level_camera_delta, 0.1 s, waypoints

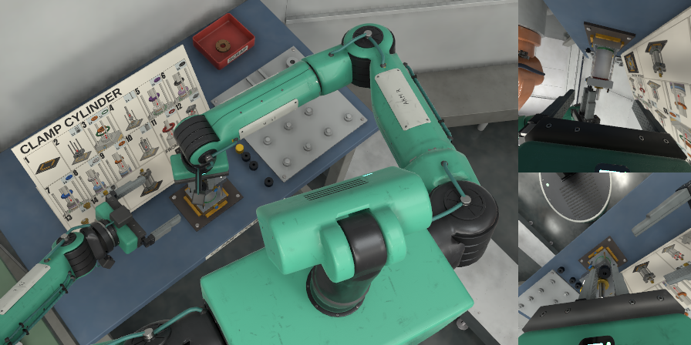R -74 1286 571, 0 100 0, -98 0 -21, 27. L -167 1299 537, 72 21 66, -67 0 74, 110. Base. Camera 1436, 4 91 42, 100 -4 0

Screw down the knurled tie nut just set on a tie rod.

R501499499500429500500 L500500500499500500500 B500500500
